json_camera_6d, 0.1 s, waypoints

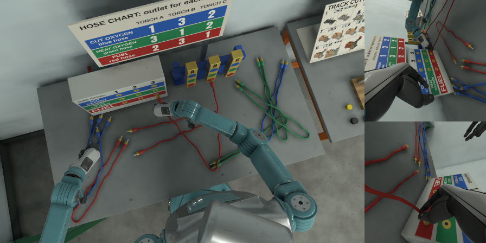R -92 -74 1221, -11 -34 93, -98 20 -5, 0, tips 13 38 125, 16 54 126, 6 45 63. L -359 103 1016, -44 -31 84, -73 67 -13, 9, tips 15 -30 124, 15 -64 125, 6 -44 74. Base. Camera 1274, 0 -19 -98
{"right": {"position": [-0.092, -0.074, 1.221], "rotation": [0.171, 0.919, 0.356, -0.979, 0.200, -0.047], "gripper": 0.000, "thumb": [0.013, 0.038, 0.125], "index": [0.016, 0.054, 0.126], "middle": [0.006, 0.045, 0.063]}, "left": {"position": [-0.359, 0.103, 1.016], "rotation": [0.527, 0.669, 0.524, -0.726, 0.675, -0.130], "gripper": 0.009, "thumb": [0.015, -0.030, 0.124], "index": [0.015, -0.064, 0.125], "middle": [0.006, -0.044, 0.074]}, "base": [0.000, 0.000, 0.000]}

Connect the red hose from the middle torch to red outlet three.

{"right": {"position": [-0.101, -0.071, 1.226], "rotation": [0.053, 0.903, 0.427, -0.997, 0.071, -0.028], "gripper": 0.000, "thumb": [0.019, 0.072, 0.109], "index": [0.023, 0.021, 0.109], "middle": [0.006, 0.045, 0.063]}, "left": {"position": [-0.359, 0.103, 1.017], "rotation": [0.528, 0.669, 0.524, -0.726, 0.675, -0.130], "gripper": 0.009, "thumb": [0.015, -0.030, 0.124], "index": [0.015, -0.064, 0.125], "middle": [0.006, -0.044, 0.075]}, "base": [0.000, 0.001, 0.000]}
